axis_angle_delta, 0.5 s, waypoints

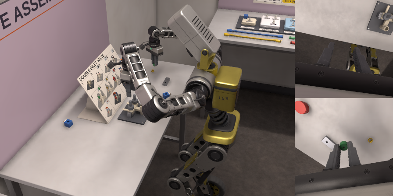R 419 -290 134, 0 0 -100, 86 -51 0, 18. L 321 299 324, 1 0 -100, 1 -100 0, 44. Base. Camera -211 1453 1190, 30 -76 -58, -94 -35 -2

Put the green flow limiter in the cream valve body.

right position: 3.6 15.3 0.1; rotation: 0.01 -0.01 1.00 20.2; gripper: 0.0
left position: 0.0 0.0 0.0; rotation: -0.88 0.48 0.01 0.1
base: 0.0 0.0 0.0
